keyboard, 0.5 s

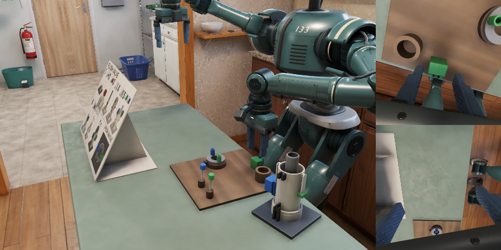R -61 213 1244, 0 100 -1, 81 0 59, 110. L 192 468 871, 0 100 1, -48 -1 88, 46. Base. Camera 546, -1 40 91, 100 3 0

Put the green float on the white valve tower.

L> d1 f19 w1
